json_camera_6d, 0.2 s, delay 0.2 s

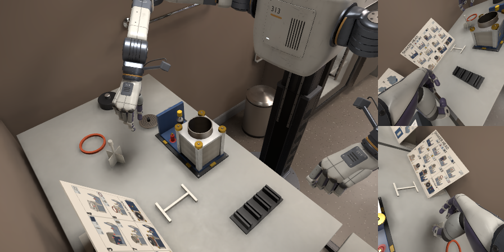R -170 -12 869, 3 72 70, -29 68 -68, 22, tips 15 21 124, 15 73 125, 6 44 74, -10 40 66, -21 39 60. L 335 142 657, 4 70 72, 97 -20 15, 20, tips 17 -23 106, 17 -72 108, 6 -44 74, -10 -40 66, -22 -39 59. Base. Camera 1678, -3 -70 -71
{"right": {"position": [-0.170, -0.012, 0.869], "rotation": [0.957, 0.178, -0.227, -0.287, 0.675, -0.679], "gripper": 0.022, "thumb": [0.015, 0.021, 0.124], "index": [0.015, 0.073, 0.125], "middle": [0.006, 0.044, 0.074], "ring": [-0.010, 0.040, 0.066], "little": [-0.021, 0.039, 0.060]}, "left": {"position": [0.335, 0.142, 0.657], "rotation": [-0.247, -0.687, 0.683, 0.968, -0.201, 0.147], "gripper": 0.020, "thumb": [0.017, -0.023, 0.106], "index": [0.017, -0.072, 0.108], "middle": [0.006, -0.044, 0.074], "ring": [-0.010, -0.040, 0.066], "little": [-0.022, -0.039, 0.059]}, "base": [0.000, 0.000, 0.000]}

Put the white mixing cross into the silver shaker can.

{"right": {"position": [-0.260, 0.016, 0.888], "rotation": [0.796, 0.415, -0.441, -0.606, 0.561, -0.564], "gripper": 0.017, "thumb": [0.015, 0.022, 0.124], "index": [0.014, 0.071, 0.125], "middle": [0.007, 0.044, 0.074], "ring": [-0.010, 0.040, 0.067], "little": [-0.021, 0.039, 0.059]}, "left": {"position": [0.335, 0.142, 0.657], "rotation": [-0.247, -0.687, 0.683, 0.968, -0.201, 0.147], "gripper": 0.020, "thumb": [0.017, -0.023, 0.106], "index": [0.017, -0.072, 0.108], "middle": [0.006, -0.043, 0.073], "ring": [-0.010, -0.040, 0.066], "little": [-0.021, -0.039, 0.059]}, "base": [0.000, 0.000, 0.000]}
